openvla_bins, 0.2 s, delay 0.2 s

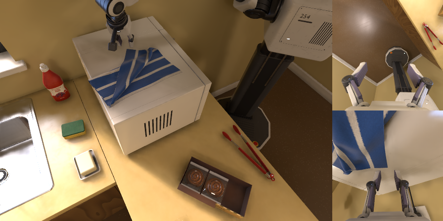R -160 -269 799, 0 23 97, -99 -11 3, 34. L 750 29 546, -4 55 84, -96 -24 12, 96. Camera 844, 4 -55 -84

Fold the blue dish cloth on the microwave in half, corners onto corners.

128 136 138 128 128 128 91 128 128 128 128 128 128 255
